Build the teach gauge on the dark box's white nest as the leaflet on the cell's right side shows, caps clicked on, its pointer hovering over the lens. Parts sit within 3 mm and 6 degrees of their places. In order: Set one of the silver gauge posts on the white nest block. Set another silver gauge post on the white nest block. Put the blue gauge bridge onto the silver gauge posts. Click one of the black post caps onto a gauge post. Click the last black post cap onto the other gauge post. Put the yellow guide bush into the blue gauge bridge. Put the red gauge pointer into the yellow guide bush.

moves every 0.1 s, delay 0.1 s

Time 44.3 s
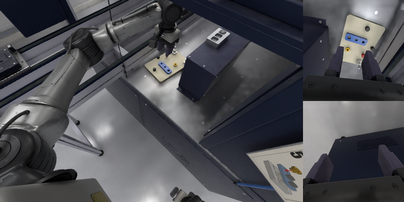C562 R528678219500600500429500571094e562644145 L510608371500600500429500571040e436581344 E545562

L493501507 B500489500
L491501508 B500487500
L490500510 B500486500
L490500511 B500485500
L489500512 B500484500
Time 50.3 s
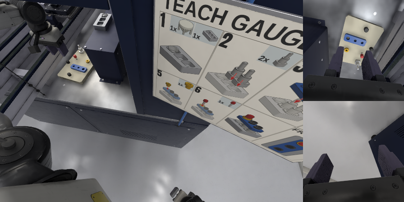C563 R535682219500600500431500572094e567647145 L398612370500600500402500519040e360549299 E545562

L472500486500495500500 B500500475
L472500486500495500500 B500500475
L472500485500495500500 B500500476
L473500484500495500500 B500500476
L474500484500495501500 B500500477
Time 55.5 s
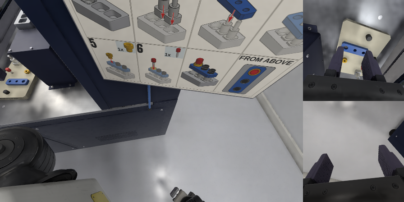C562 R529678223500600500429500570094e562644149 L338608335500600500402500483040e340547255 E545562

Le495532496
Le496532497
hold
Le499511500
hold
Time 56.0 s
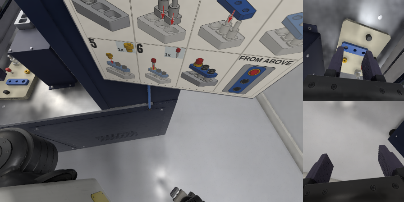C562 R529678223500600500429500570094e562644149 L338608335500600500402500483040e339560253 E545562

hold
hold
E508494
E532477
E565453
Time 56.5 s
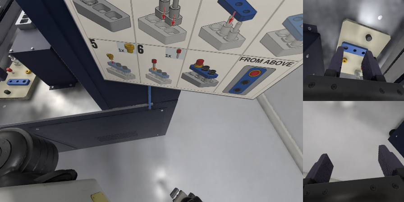C562 R529679223500600500429500571094e562644149 L338609336500600500401500483040e339560254 E548560

E597430
E617415
E619414
E602426
E568450
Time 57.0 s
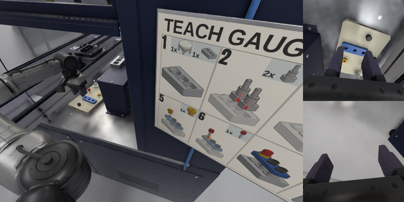C543 R527686204500600500467500595094e524652122 L405616389500600500404500528040e370568315 E578538

hold
hold
hold
hold
hold
hold
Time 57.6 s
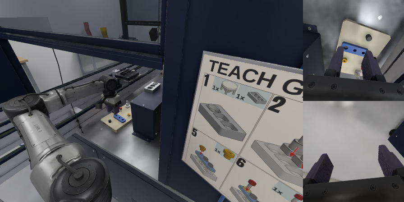C533 R520689199500600500492500600094e497655121 L447619408500600500414500551040e395571346 E585533

L503500502
L507500504
L512500507
L515500509
L519501512
L522501515
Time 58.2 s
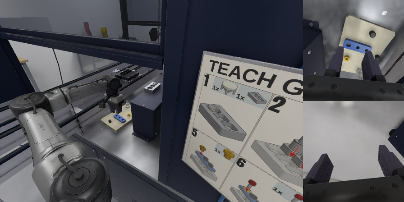C533 R520689199500600500492500600094e497655121 L452619411500600500414500551040e400570351 E585533

L523501517
L522501517
L521502517500501500500
L520502517
L519502518
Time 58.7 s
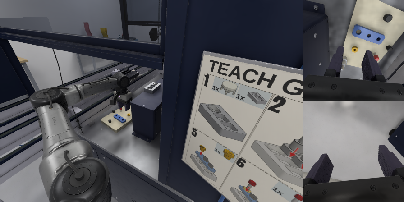C533 R520689199500600500492500600094e497655121 L464620420500600500414500552040e410571360 E585533

L518503520
L518505520
L518507520
L517508520
L516509520
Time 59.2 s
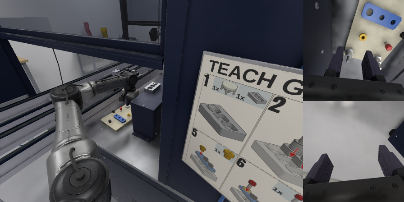C533 R520689199500600500492500600094e497655121 L473622430500600500414500552040e422572368 E585533

L514509518
L511507515
L508505512
L505504509
hold
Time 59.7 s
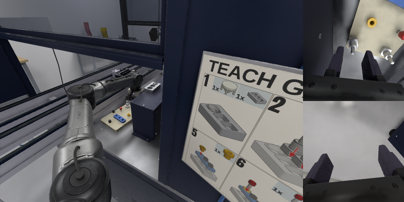C533 R520689199500600500492500600094e497655121 L479626438500600500414500552040e432573373 E585533

hold
L500500500
hold
L500501500
L500502500
L500504500
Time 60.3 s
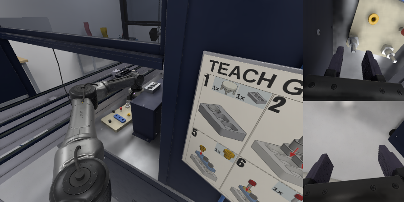C533 R520689199500600500492500600094e497655121 L480626439500600500414500552040e432573373 E585533

L500507500
L501509500e500506500
L501511501
L500513501
L500514500
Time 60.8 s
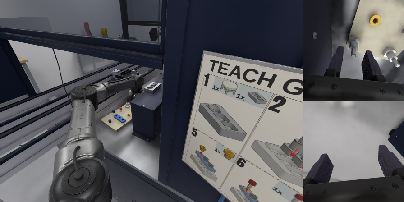C533 R520689199500600500492500600094e497655121 L480631439500600500414500552040e433575373 E585533

L500514500
L500512500
L500510501
L500507500
L500505500
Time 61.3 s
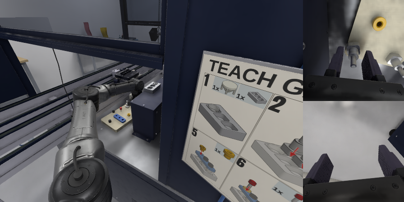C533 R520689199500600500492500600094e497655121 L480637439500600500414500552040e434576373 E585533

L500503500
hold
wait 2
L500500500500500500460
hold
hold
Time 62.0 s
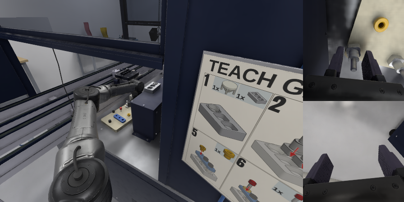C533 R520689199500600500492500600094e497655121 L480638439500600500414500552038e434576373 E585533

hold
hold
hold
hold
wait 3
L500496500
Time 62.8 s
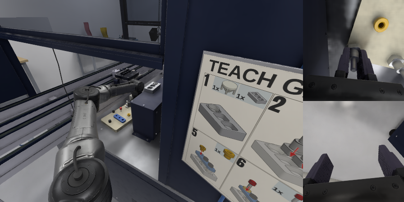C533 R520689199500600500492500600094e497655121 L480638439500600500414500552018e434576373 E585533

L499491500
L499485501
L499480502
L499474502
R500500500 L499470502
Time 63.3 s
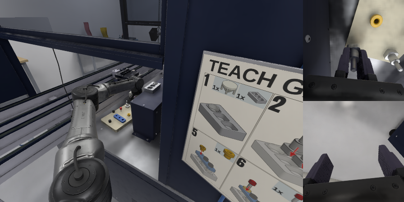C533 R520689199500600500492500600094e497655121 L479630440500600500414500552018e433575373 E585533

L499468501500501500500
L500468501
L500468500500502500500
L501469500500502500500
L501469501500502500500
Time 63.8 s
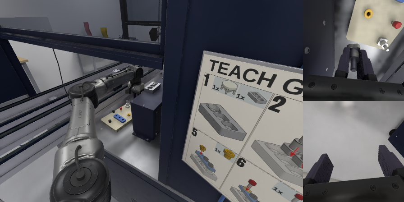C533 R520689199500600500492500600094e497655121 L479611440501600500416500554018e432571373 E585533

L501469501500502500500
L501469501500503500500e506498502
L501469501500503500500
L502468501500503500500
L504467501500503500500e511485504
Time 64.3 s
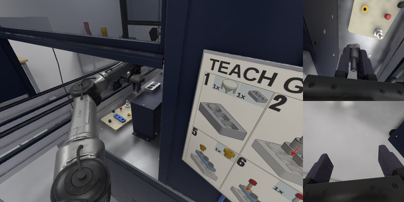C533 R520688199500600500492500600094e497655121 L480596440501600500418500557018e436569374 E585533

L507466501500505501500e512480501
L510467500500505501500e515478503
L514471499500505500500e515483501
L517476498500506499500e515485502
L519485497500506500500e514490502
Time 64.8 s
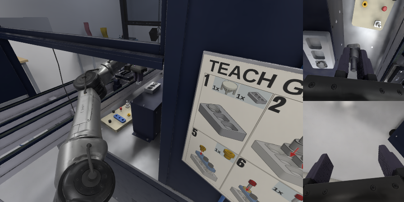C533 R520689199500600500492500600094e497655121 L485581440500600500424500565018e443560375 E585533

L521491496500505500500e512489501
L525495494500505500500e512488500
L528496492500505500500e513487500
L528497492500504500500e513488500
L526498493500503499500e512490500
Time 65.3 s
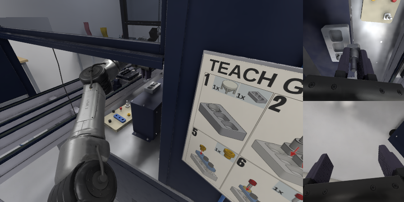C533 R520689199500600500492500600094e497655121 L498578437500600500430500571018e450554375 E585533

L521499494500503499500e510492500
L515500495e507495500
L508500497500501500500e504497500
hold
hold
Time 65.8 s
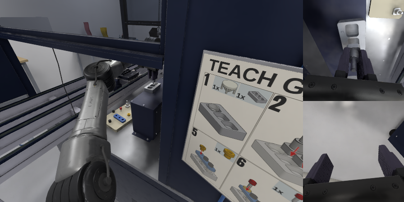C533 R520689199500600500492500600094e497655121 L505578435500600500432500573018e453551375 E585533

hold
L500501501
L500503501
L500504500
L500505500
L500505500
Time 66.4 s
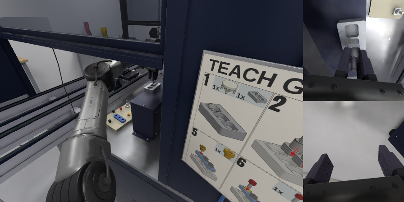C533 R520689199500600500492500600094e497655121 L505579435500600500432500573018e453552375 E585533

L500505501
L500505500
L500505500
L500505500
L500504500
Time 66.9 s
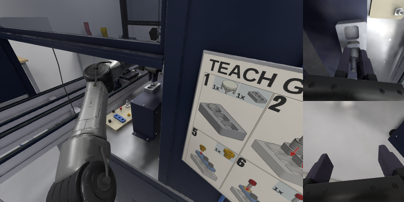C533 R520689199500600500492500600094e497655121 L505582435500600500432500573018e452553375 E585533

L500504500
L500503500
hold
L500501500
L500501500
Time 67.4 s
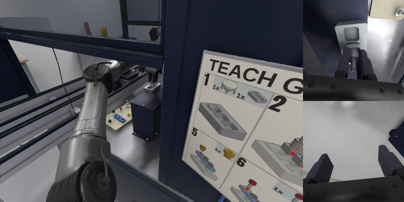C533 R520689199500600500492500600094e497655121 L505583435500600500432500573018e451553375 E585533

L500502500
hold
L500501500
L500501500
L500502500
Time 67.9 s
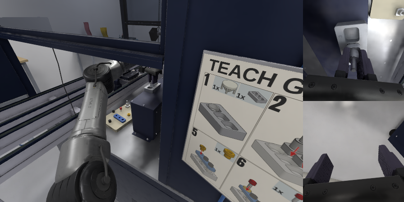C533 R520689199500600500492500600094e497655121 L505584435500600500432500573018e451554375 E585533

L500502500
L500502500
L500502500
L500502500
hold
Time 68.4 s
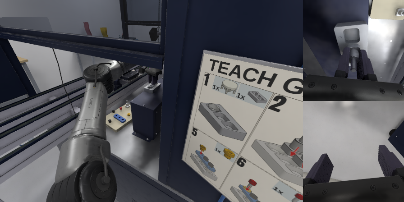C533 R520689199500600500492500600094e497655121 L505585435500600500432500573018e451554375 E585533

L500501500
L500502500
L500502500
L500502500
hold
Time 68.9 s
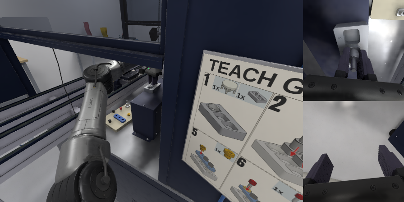C533 R520689199500600500492500600094e497655121 L505586435500600500432500573018e451554375 E585533

L500501501
L500501501
L500502500
L500502500
L500501500
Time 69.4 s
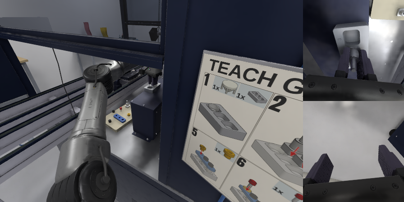C533 R520689199500600500492500600094e497655121 L505587435501600500432500573018e451554375 E585533

hold
hold
L500501500500500500522
hold
hold
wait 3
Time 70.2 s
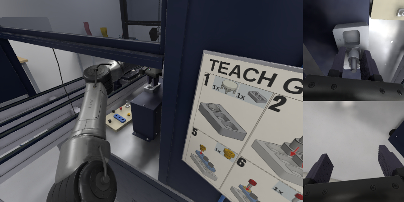C533 R520689199500600500492500600094e497655121 L505587435500600500432500573040e451554375 E585533

hold
hold
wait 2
L501493500
L501487500
L501481500
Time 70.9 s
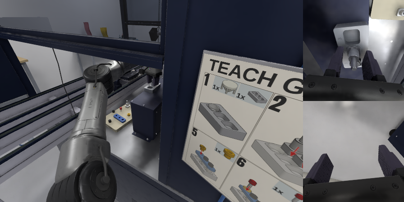C533 R520689199500600500492500600094e497655121 L505585435501600500432500573040e451554376 E585533

L500479500
L496479502
L490483505
L479491509
L471497513500498500500
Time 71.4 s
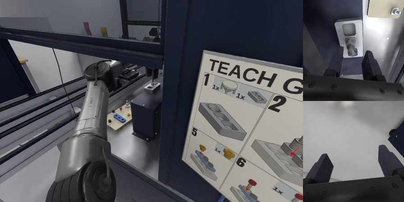C533 R520689199500600500492500600094e497655121 L501576437501600500432500573040e452551375 E585533

L468502515500497500500
L469505515500497500500
L472507513500497500500
L473509512500497501500
L475513511500497501500
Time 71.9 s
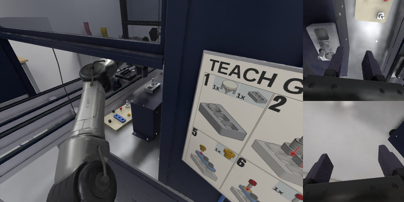C533 R520689199500600500492500600094e497655121 L486578444501600500428501570040e448552374 E585533

L476517510501497500500
L477521509501497500500
L477525508500496500500e489504498
L478527508500496500500
L480528508500497500500
